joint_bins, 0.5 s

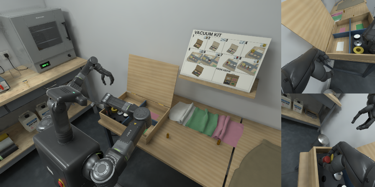R joints 104 -3 -93 86 71 -57 42, 458 212 70, 0 0 -100, 58 82 0, 11, tips 15 29 124, 15 64 125, 7 45 62, -10 43 56, -22 41 51. L joints 103 34 -56 24 95 -99 -56, 636 367 177, -15 -10 -98, -57 82 1, 31, tips 15 -23 124, 21 -70 125, 4 -70 125, -12 -70 121, -27 -72 109. Torso joints 186. Base. Camera -85 -551 903, 63 49 -60, 58 -81 -6

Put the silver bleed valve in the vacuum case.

121 127 130 127 121 126 127 0 128 128 128 128 128 128 128 128 128 128 128 128 128 128 128 128 128 128 128 128 128 128 84 128 128 128 128 128 128 128 128 128 128 128 128 128 128 128 128 128 128 128
